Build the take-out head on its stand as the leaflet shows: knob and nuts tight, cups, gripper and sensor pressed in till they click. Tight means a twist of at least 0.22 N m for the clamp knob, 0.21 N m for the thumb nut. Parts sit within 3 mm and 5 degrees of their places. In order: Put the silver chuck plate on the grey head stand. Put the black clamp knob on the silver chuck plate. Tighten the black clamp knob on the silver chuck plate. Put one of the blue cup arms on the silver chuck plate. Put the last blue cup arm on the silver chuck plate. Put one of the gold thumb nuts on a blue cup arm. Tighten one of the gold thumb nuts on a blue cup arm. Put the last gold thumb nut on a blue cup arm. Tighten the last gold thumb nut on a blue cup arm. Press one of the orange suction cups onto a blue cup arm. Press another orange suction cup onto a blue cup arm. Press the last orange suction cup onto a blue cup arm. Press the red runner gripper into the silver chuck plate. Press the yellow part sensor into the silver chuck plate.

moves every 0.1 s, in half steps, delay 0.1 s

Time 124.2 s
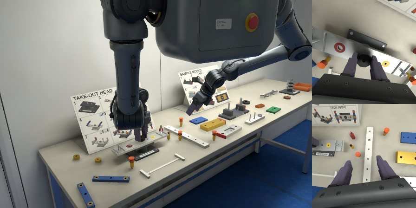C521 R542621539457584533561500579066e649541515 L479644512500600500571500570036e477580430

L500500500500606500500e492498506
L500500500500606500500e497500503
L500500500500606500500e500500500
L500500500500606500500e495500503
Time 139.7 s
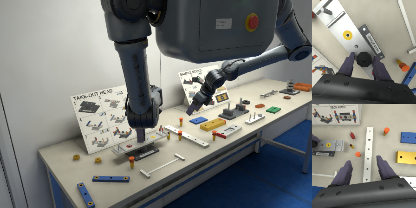C521 R542621539457584533561500579066e649541515 L479645512501600500500500400048e489580432

L498500499500400500500e500500503
L500500500500398500500e497500500
L502500501500406500500e496500499
L500500500500444500500
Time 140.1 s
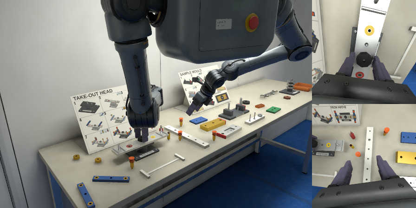C521 R542621539457584532561500579066e649541515 L479645512500600501570500429048e489580432

L500500500500482500500
hold
L500500500500500500460
L500500500500500500460
L500500500500500500460
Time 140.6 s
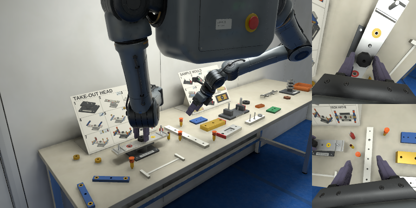C521 R542621539457584532561500579066e649541515 L479645512500600501581500442048e489580433

hold
L500500500500500500462
hold
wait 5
L500500500500546500500
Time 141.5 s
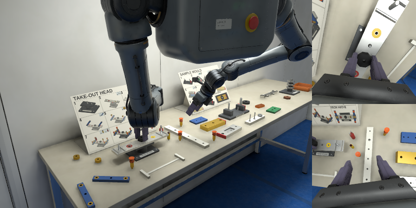C521 R542621539457584532561500579066e649541515 L479645512500600501581500442036e489580433

L500500500500592500500
L500500500500604500500
L500500500500606500500
L500500500500606500500
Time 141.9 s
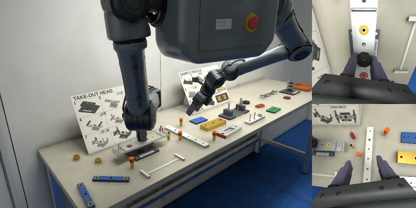C521 R542621539457584532561500579066e649541515 L479645512500600501540500408036e486581428

L499500502500606500500
L499500502500608500500
L499500502500602500500
L499500502500576500500
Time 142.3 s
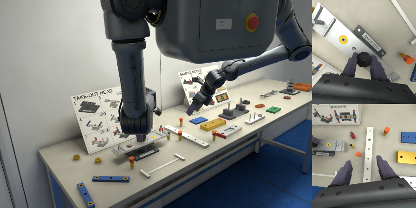C521 R542621539457584532561501579066e649541515 L479645511501600500460500408036e484581424

L499500502502550501500
L500500503502536501500
L500500503500534500500
L500500503500536500500
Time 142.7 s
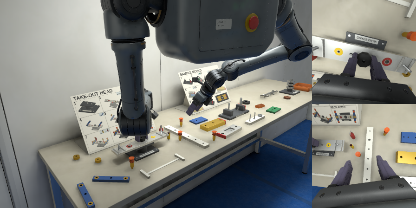C521 R542621539457584532561500579066e649541515 L479645511501600500424500435036e483582422

L500500503502540501500
L500500503502564501500
L500500503500586500500
L500500503500574500500
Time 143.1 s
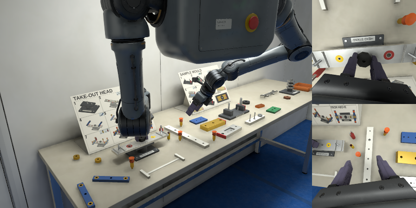C521 R542621539457584532561500579066e649541515 L479645511501600499406500467036e483582422

L500500503500550500500
L500500503500538500500
L500500503500536500500
L500500503500534500500
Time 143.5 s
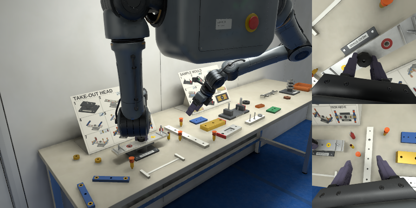C521 R542621539457584532561500579066e649541515 L479645511500600499401500511036e482582422

L500500503500534500500
L500500503502534501500
L502500504502534501500
L502500504500534500500
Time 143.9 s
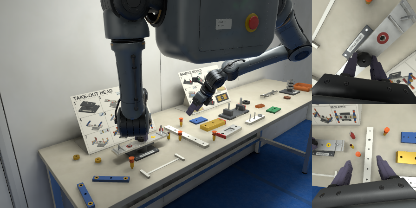C521 R542621539457584532561500579066e649541515 L479645511500600499407501538036e482582422

L502500504500536500500
L503500503500536500500
L503500503500534500500
L503500503502534501500
